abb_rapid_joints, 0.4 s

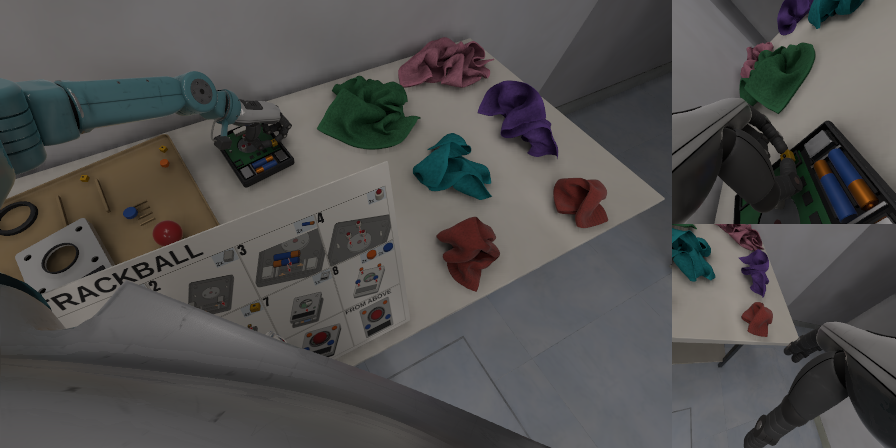R joints -7 53 26 130 54 -84 18, 392 -410 189, 0 0 -100, 100 0 0, 96, tips 15 -12 123, 21 106 124, 4 106 125. L joints 66 54 -87 69 111 -24 -41, 575 341 21, 10 -6 -99, -82 56 -11, 3, tips 18 -34 106, 19 -58 108, 7 -45 64. Torso joints 330. Base. Head 20 60. Camera 123 23 569, 47 17 -87, 34 -94 0
T_ROB_R: MoveAbsJ [-6.8,53.3,26.4,130.2,53.8,-84.2,18.5], vmax, fine, tool0;
T_ROB_R: g_MoveTo 96.0;
T_ROB_R: Set_thumb [15.0,-11.9,123.1];
T_ROB_R: Set_index [21.2,105.6,124.2];
T_ROB_R: Set_middle [4.0,106.2,125.3];
T_ROB_L: MoveAbsJ [66.3,53.9,-87.3,68.8,110.5,-24.4,-40.7], vmax, fine, tool0;
T_ROB_L: g_MoveTo 2.5;
T_ROB_L: Set_thumb [17.7,-33.8,106.1];
T_ROB_L: Set_index [18.8,-57.9,107.8];
T_ROB_L: Set_middle [6.8,-44.9,63.9];
Set_torso [330.4];
Set_base [0.0,0.0,0.0];
Set_head [20.0,60.1];

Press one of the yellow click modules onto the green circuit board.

T_ROB_L: MoveAbsJ [65.0,53.0,-86.4,67.4,111.3,-24.3,-42.3], vmax, fine, tool0;
T_ROB_L: g_MoveTo 0.4;
T_ROB_L: Set_thumb [17.9,-36.0,104.9];
T_ROB_L: Set_index [19.4,-54.3,106.2];
T_ROB_L: Set_middle [6.8,-45.0,63.9];
Set_base [-0.2,0.1,0.0];
Set_head [19.9,60.2];
